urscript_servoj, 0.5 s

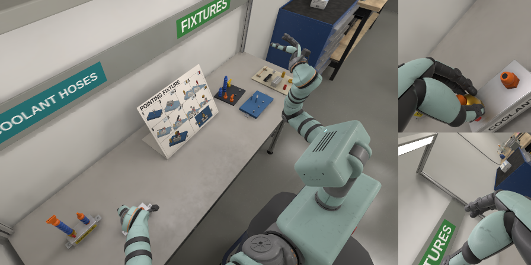R joints 72 37 6 127 114 136 -118, 501 -330 516, 98 8 17, 10 -99 -8, 81, tips 13 -10 103, 18 89 104, 3 90 105. L joints 63 99 -69 109 78 -52 69, 510 438 67, 0 0 -100, -98 -20 0, 17, tips 17 -24 104, 22 -49 105, 5 -58 106. Torso joints 221. Base. Camera 105 452 982, 46 -43 -78, -68 -73 0
servoj([1.2629, 0.6466, 0.1120, 2.2190, 1.9922, 2.3784, -2.0556]) # right
rq_move(0) # right
set_thumb([0.013, -0.010, 0.103]) # right
set_index([0.018, 0.089, 0.104]) # right
set_middle([0.003, 0.090, 0.105]) # right
servoj([1.1063, 1.7199, -1.2002, 1.9054, 1.3608, -0.9045, 1.2067]) # left
rq_move(201) # left
set_thumb([0.017, -0.024, 0.104]) # left
set_index([0.022, -0.049, 0.105]) # left
set_middle([0.005, -0.058, 0.106]) # left
set_torso([0.221])
set_base([0.000, 0.000, 0.0000])

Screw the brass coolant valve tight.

servoj([1.2626, 0.6462, 0.1122, 2.2185, 1.9930, 2.3772, -2.0548]) # right
servoj([1.1264, 1.6845, -1.1936, 1.9319, 1.3154, -1.1164, 1.5537]) # left
rq_move(85) # left
set_thumb([0.013, -0.006, 0.104]) # left
set_index([0.021, -0.072, 0.105]) # left
set_middle([0.005, -0.072, 0.105]) # left
set_base([0.000, 0.000, -0.0002])
